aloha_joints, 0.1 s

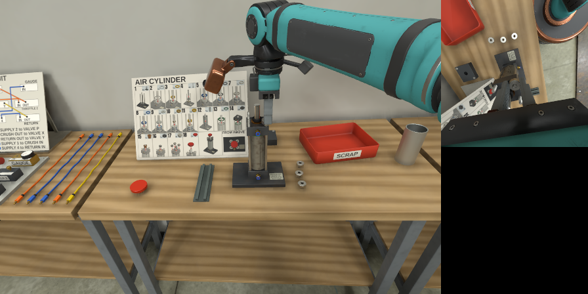R joints -13 -9 96 0 92 -59, 551 118 226, 0 0 -100, -95 30 0, 22. Base. Camera -18 317 539, 83 -10 -56, -17 -98 -9
[-0.235, -0.149, 1.681, 0.001, 1.611, -1.033, 0.20, 0.000, 0.000, 0.000]

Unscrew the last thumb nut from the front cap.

[-0.236, -0.148, 1.680, 0.001, 1.611, -1.035, 0.11, 0.000, 0.000, 0.000]
